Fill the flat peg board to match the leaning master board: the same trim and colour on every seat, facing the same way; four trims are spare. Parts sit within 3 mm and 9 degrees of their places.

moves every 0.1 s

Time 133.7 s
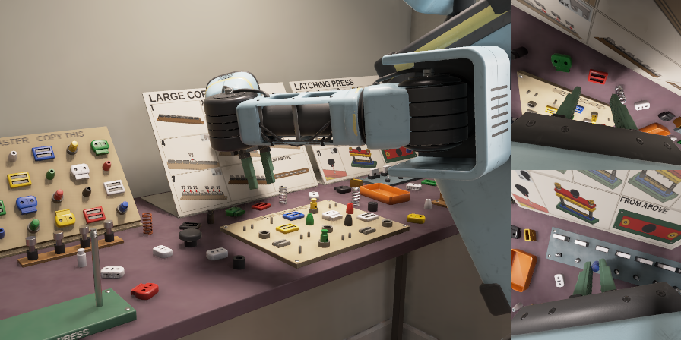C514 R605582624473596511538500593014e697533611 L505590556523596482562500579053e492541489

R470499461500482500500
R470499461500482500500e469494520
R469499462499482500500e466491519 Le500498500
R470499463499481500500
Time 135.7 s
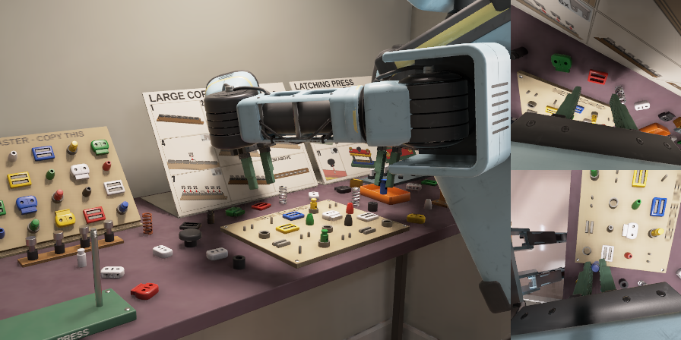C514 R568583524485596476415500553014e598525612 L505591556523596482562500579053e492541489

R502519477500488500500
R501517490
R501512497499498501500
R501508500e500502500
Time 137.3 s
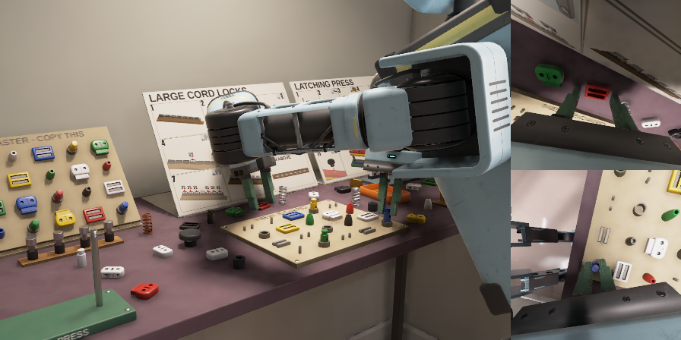C514 R568595518487596474410500544014e591532607 L506603555523596482562500579053e493548488

hold
R499506499
hold
hold
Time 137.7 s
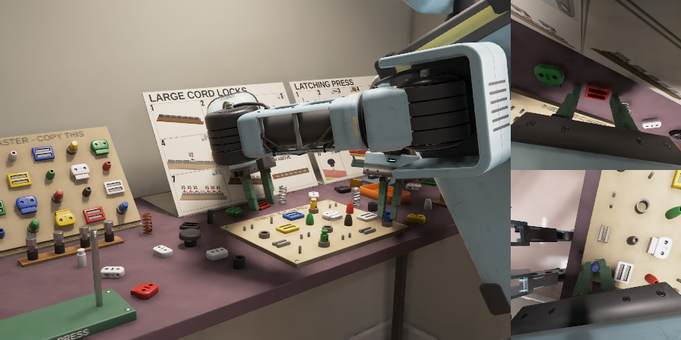C514 R569597518487596475410500545014e591534607 L506603555523596482562500579053e493548488

R499499499500500500514 L500501500500501500478
R499499499500500500510
hold
hold
R500499500 L500499500
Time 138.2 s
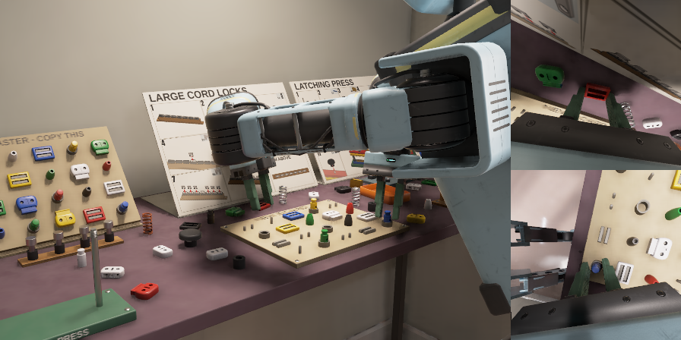C514 R568597518488596475410500545024e591533607 L505603555523596482563500578039e493548488

R500494501 L500491500500500500491
R500487501 L501480501
R501480502 L503470500e497482499
R501476504 L505465497
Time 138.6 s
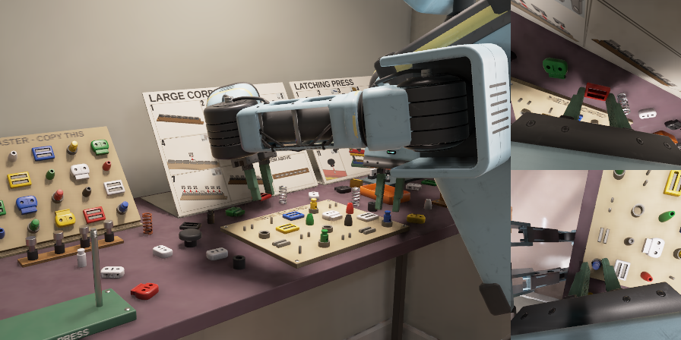C514 R568592518487596475410500544024e591530607 L506595555523596482563500578039e492544488

R503479509 L508469493
R506486512 L511478490
R504493509 L507489493
L502497498
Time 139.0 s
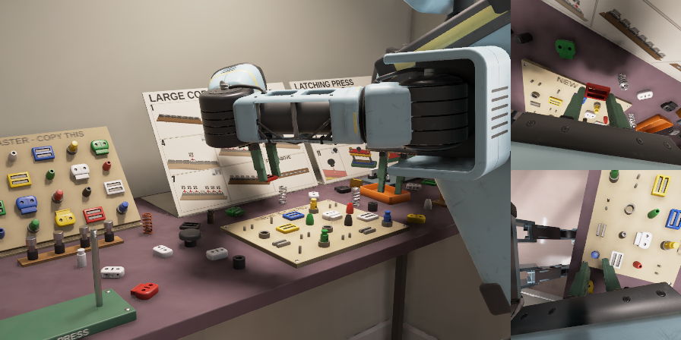C514 R570585522487596475410500545024e596526611 L510585552522596482563500578039e490539485

R500500500
hold
R501500501500500500527 L502500499
R503500509500501500500 L507500494500501500500
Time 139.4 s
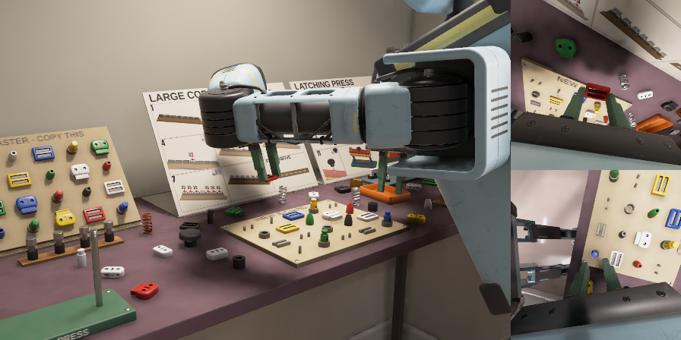C514 R570585522487596475410500545032e596526611 L510585552523596482563500578039e490539485

R504500519501502500500 L514501487500502500500
R506500532502503499500 L523500479500504499500
R507500543502503499500e543495522 L530498471500505499500
R510500548502503499500e552498524 L535497466500505500500
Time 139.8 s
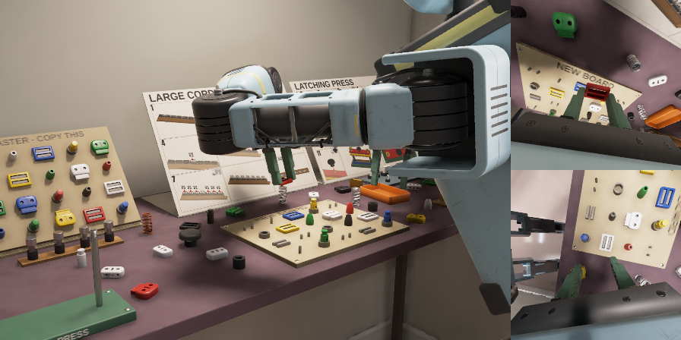C514 R572585536487597477412500548051e610525619 L519585543522596481567500575039e488541479

R513501550502503498500e555500520 L538497465500505500500
R517501549503504498500 L538499464499505499500
R518499549503504499500 L537499464499505499500
R520499550502503499500 L537499465499505500500
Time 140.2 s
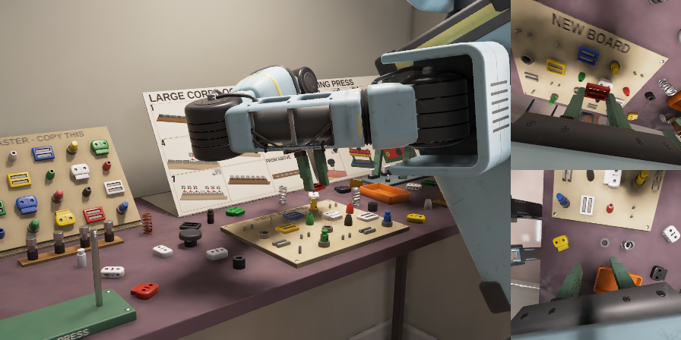C514 R578585555488597481415500552051e635526627 L534585529520596479571500570039e486542473

R521499552502503498500 L537499465500505500500e498500497
R523501552503504498500 L538502466500505499500e500501501
R523502550503504498500 L538506467499505499500
R523501549503503498500 L531513473499504500500
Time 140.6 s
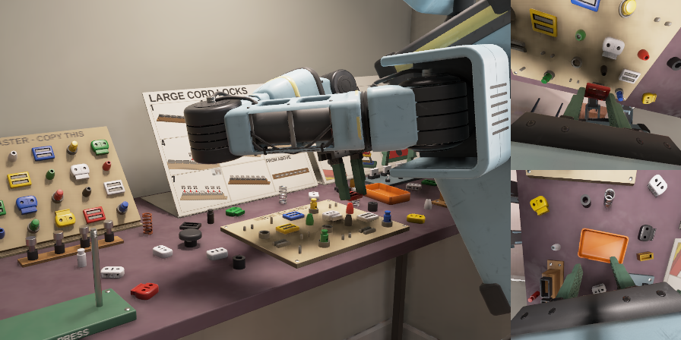C514 R589585580489598484418500557051e662528626 L553585513518596478577500563039e486544473

R524501548503503498500 L521520481500503500500
R526500546502503498500 L511518490500502499500
R528500544502504498500 L504512497
R528499544503504498500 L500508501
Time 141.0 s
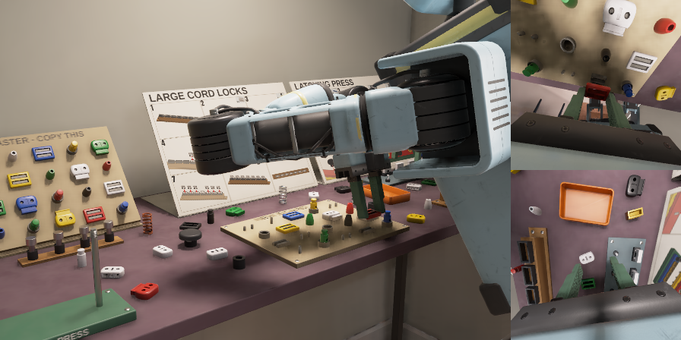C514 R598585598491599487420500560051e681531620 L559592507518596477579500561039e487549474

R528498545503503499500 L500505501
R530499546502503498500
R531500546502504498500
R530500546502504498500
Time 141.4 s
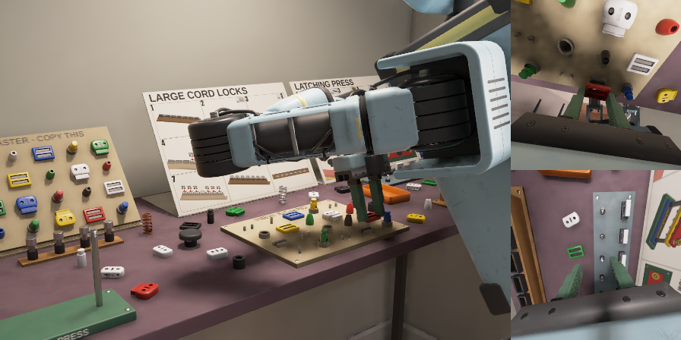C514 R613585621493599491424500565051e693532614 L559594508518596477579499561039e487550474

R529500545503503498500 L499500500
R527501545503503498500
R527502546502504498500
R529501546502504498500
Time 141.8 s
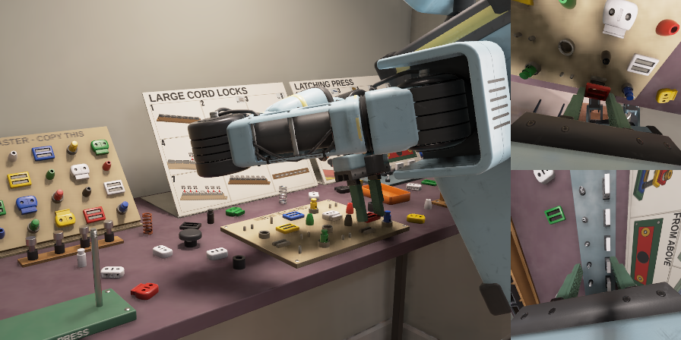C514 R624585639495600494427500568051e697533611 L558594508518596477579500561039e487550474

R530500545503503498500
R529500545503503498500
R528501544502504498500
R526502541502503498500
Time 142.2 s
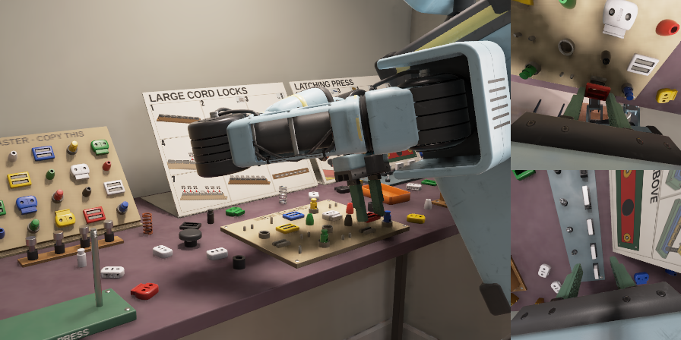C514 R638585661497600497431500573051e697533611 L558594508518596477579500561039e487550474

R523502538502503498500
R518500532502503498500
R511499527502502498500
R500499525502501499500e484496511 Le500500500
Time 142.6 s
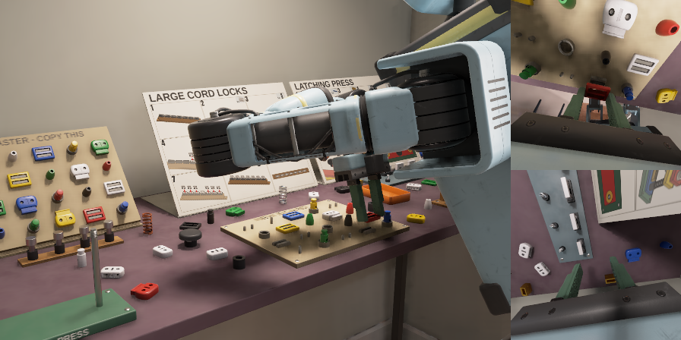C514 R646585675499600499434501575051e692533614 L558594508518596477579500561039e487550474

R491499524e478495513
R485498525501501500500e474494516
R483501524
R482504524
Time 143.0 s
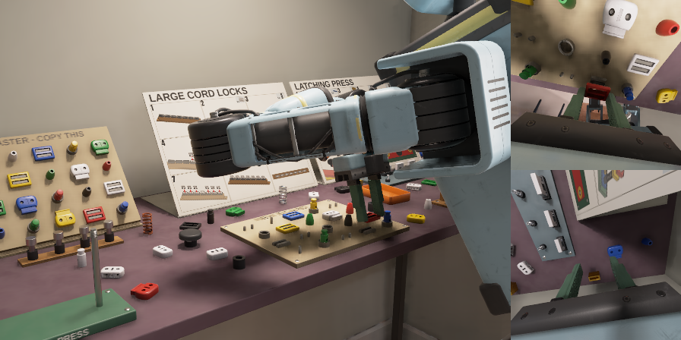C514 R642585685500600500435500576051e681530621 L558594508518596477579500561039e487550474

R483510522
R488511519
R493510514
R497508508
